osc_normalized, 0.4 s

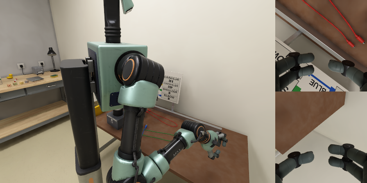R 471 -311 235, 78 -14 -61, 62 24 75, 23, tips 0 -20 129, 12 19 131, -12 20 131. L 516 373 172, 66 15 -74, -66 59 -47, 22, tips 0 20 130, 12 -19 131, -12 -19 130. Base. Camera -107 -573 717, 40 83 -38, 90 -42 2

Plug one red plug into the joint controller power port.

[0.000, 0.000, 0.000, 0.000, 0.000, 0.000, 0.64, 0.000, 0.000, 0.000, 0.000, 0.000, 0.000, 0.000, 0.000, 0.000, -0.032, 0.316, -0.240, -0.448, 0.264, 0.659, 0.65, 0.000, 0.000, 0.000, 0.000, 0.000, 0.000, 0.000, 0.000, 0.000, 0.000, 0.000, 0.000]
